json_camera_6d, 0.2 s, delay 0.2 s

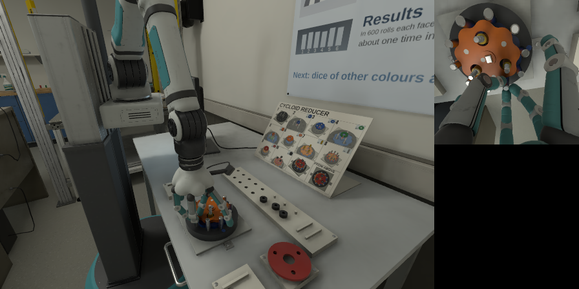R -57 189 528, 3 93 37, -60 31 -73, 10, tips 0 -14 147, 89 -29 145, 8 10 146, -8 11 146, -89 -29 145. Base. Camera 436, -3 -93 -37
{"arm": {"position": [-0.057, 0.189, 0.528], "rotation": [0.796, 0.199, -0.572, -0.605, 0.312, -0.733], "gripper": 0.010, "thumb": [0.000, -0.014, 0.147], "index": [0.089, -0.029, 0.145], "middle": [0.008, 0.010, 0.146], "ring": [-0.008, 0.011, 0.146], "little": [-0.089, -0.029, 0.145]}, "base": [0.000, 0.000, 0.000]}

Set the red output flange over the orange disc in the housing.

{"arm": {"position": [-0.050, 0.153, 0.509], "rotation": [0.818, 0.187, -0.543, -0.574, 0.319, -0.754], "gripper": 0.028, "thumb": [0.000, -0.024, 0.147], "index": [0.105, -0.034, 0.136], "middle": [0.014, 0.019, 0.147], "ring": [-0.014, 0.019, 0.147], "little": [-0.104, -0.034, 0.136]}, "base": [0.000, 0.000, 0.000]}
